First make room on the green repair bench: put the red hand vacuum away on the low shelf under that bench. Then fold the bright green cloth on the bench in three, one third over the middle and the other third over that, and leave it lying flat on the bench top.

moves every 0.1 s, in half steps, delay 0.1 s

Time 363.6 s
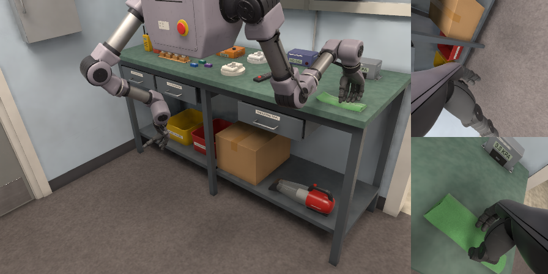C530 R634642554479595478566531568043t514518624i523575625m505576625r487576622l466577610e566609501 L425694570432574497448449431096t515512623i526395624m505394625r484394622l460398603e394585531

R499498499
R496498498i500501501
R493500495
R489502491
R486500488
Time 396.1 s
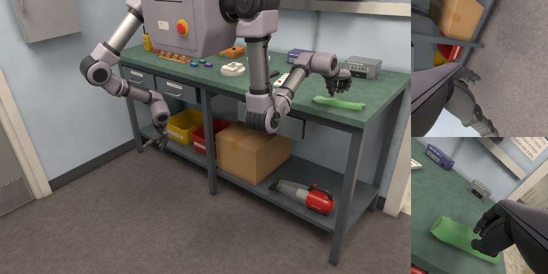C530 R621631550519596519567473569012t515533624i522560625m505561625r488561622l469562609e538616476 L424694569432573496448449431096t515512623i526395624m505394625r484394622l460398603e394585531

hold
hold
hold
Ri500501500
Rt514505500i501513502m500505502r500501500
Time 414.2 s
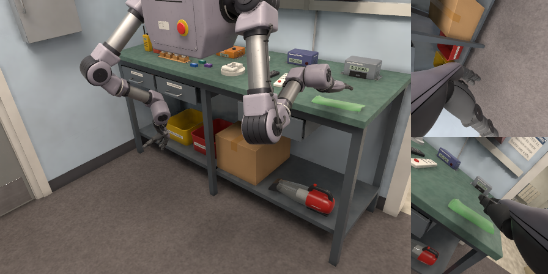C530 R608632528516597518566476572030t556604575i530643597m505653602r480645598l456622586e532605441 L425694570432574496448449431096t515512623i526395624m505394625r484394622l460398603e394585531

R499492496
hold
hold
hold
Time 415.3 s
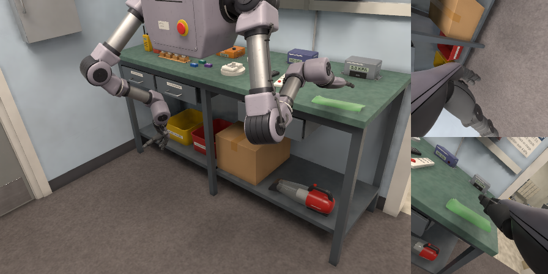C530 R607630527515598516568478570030t556604575i530643597m505653602r480645598l456622586e533605440 L425694570432574496448449431096t515512623i526395624m505394625r484394622l460398603e394585531

done
